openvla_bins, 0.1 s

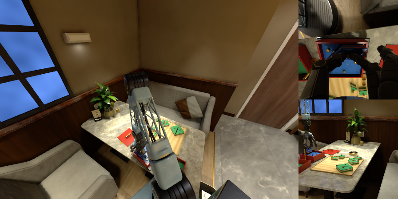R -90 506 970, 1 83 55, -76 -35 54, 8, tips 0 -18 175, 30 94 176, 0 14 177, -30 94 177. Base. Camera 1081, 0 -84 -55

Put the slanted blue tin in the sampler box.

127 131 128 128 128 128 0 128 128 128 128 128 128 128 128 128 128 128 128 128 128 128
